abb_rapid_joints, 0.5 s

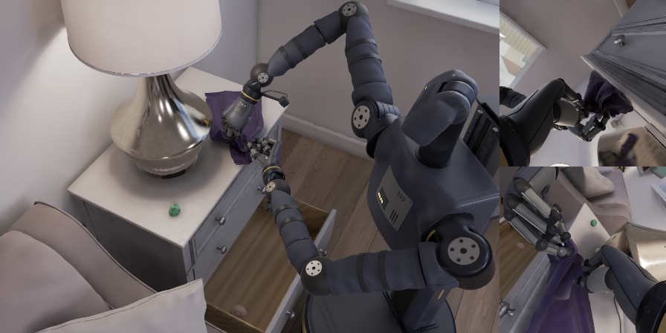R joints 27 115 -54 114 -47 26 116, 392 -487 805, 15 -17 -97, 76 65 0, 0, tips 15 39 125, 24 49 125, 6 48 126, -10 43 56, -22 42 51. L joints 63 -18 -98 72 16 5 -52, 355 -424 822, 50 -87 5, 85 50 18, 0, tips 13 -40 125, 24 -48 125, 6 -50 127, -10 -43 56, -22 -42 51. Torso joints 532. Camera 692 661 2007, -19 -63 -75, -96 28 1
T_ROB_R: MoveAbsJ [27.2,115.3,-53.9,114.3,-47.4,25.7,115.6], vmax, fine, tool0;
T_ROB_R: g_MoveTo 0.0;
T_ROB_R: Set_thumb [15.0,38.8,124.8];
T_ROB_R: Set_index [23.8,48.6,125.2];
T_ROB_R: Set_middle [6.0,48.4,126.4];
T_ROB_R: Set_ring [-10.0,42.8,55.8];
T_ROB_R: Set_little [-21.9,41.9,51.1];
T_ROB_L: MoveAbsJ [62.8,-18.1,-97.6,71.7,16.4,4.6,-51.8], vmax, fine, tool0;
T_ROB_L: g_MoveTo 0.0;
T_ROB_L: Set_thumb [12.7,-39.5,124.5];
T_ROB_L: Set_index [23.5,-47.6,124.8];
T_ROB_L: Set_middle [6.3,-49.7,126.8];
T_ROB_L: Set_ring [-10.1,-43.2,55.7];
T_ROB_L: Set_little [-21.8,-41.6,50.9];
Set_torso [531.8];

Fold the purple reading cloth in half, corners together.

T_ROB_R: Set_thumb [19.9,73.8,106.2];
T_ROB_R: Set_index [17.8,30.8,116.3];
T_ROB_R: Set_middle [4.0,30.2,114.7];
T_ROB_R: Set_ring [-10.5,42.3,56.3];
T_ROB_R: Set_little [-21.5,41.9,51.1];
T_ROB_L: MoveAbsJ [61.9,-18.0,-97.9,71.1,16.0,5.2,-52.2], vmax, fine, tool0;
T_ROB_L: Set_thumb [19.6,-74.2,106.5];
T_ROB_L: Set_index [18.0,-31.0,117.0];
T_ROB_L: Set_middle [3.5,-30.2,114.7];
T_ROB_L: Set_ring [-10.2,-43.5,55.5];
T_ROB_L: Set_little [-21.4,-41.6,50.9];
